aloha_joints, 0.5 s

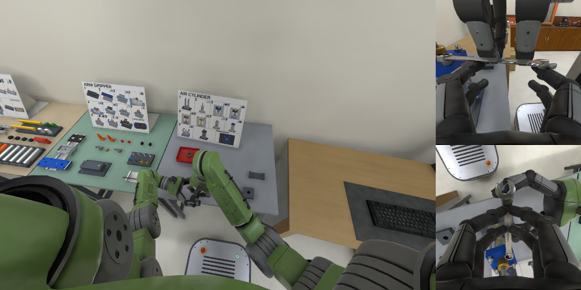R joints -47 -4 30 95 127 148 93, 337 125 169, 0 18 -98, 22 96 18, 0, tips 18 -8 144, 18 8 144, -18 7 144, -18 -10 144. L joints 32 -24 70 14 130 -158 29, 336 125 129, -8 -98 -15, -100 9 0, 72, tips 18 44 147, 18 -44 147, -18 -43 147, -18 44 146. Torso joints 827. Base. Camera 104 12 845, 58 8 -81, 14 -99 0
[0.561, -0.417, 1.228, 0.244, 2.268, -2.749, 0.506, 0.57, 0.018, 0.044, 0.147, 0.018, -0.044, 0.147, -0.018, -0.043, 0.147, -0.018, 0.044, 0.146, -0.822, -0.069, 0.527, 1.652, 2.221, 2.590, 1.618, 0.00, 0.018, -0.008, 0.144, 0.018, 0.008, 0.144, -0.018, 0.007, 0.144, -0.018, -0.010, 0.144, 0.827, 0.000, 0.000, 0.000]

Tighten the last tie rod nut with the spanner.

[0.560, -0.421, 1.233, 0.246, 2.268, -2.747, 0.510, 0.58, 0.018, 0.044, 0.147, 0.018, -0.044, 0.147, -0.018, -0.044, 0.147, -0.018, 0.044, 0.147, -0.822, -0.067, 0.518, 1.652, 2.229, 2.582, 1.626, 0.19, 0.018, -0.021, 0.147, 0.018, 0.021, 0.147, -0.018, 0.021, 0.147, -0.018, -0.021, 0.147, 0.827, 0.000, 0.000, 0.000]
